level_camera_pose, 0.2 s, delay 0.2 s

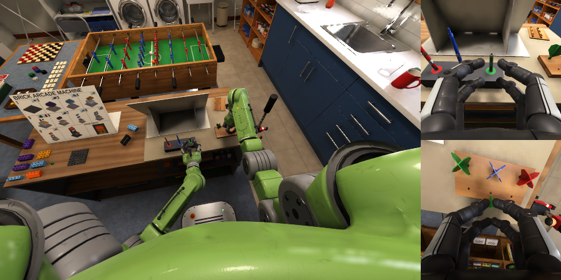R 123 700 468, 0 100 0, 92 0 40, 2, tips 18 -8 147, 18 10 147, -18 6 146, -18 -6 146. L -112 708 371, -17 34 92, 98 0 19, 20, tips 18 18 147, 18 -18 147, -18 -18 146, -18 18 147. Base. Camera 1549, 0 87 49, 100 0 0
R531675367500600500592500540002t500500500i500500500m500500500r500500500 L472677343483534592598500519020t500500500i500500500m500500500r500500500 B500500500

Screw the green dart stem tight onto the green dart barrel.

R519672367500600500586500551000t500506497i500492497m500494498r500506498
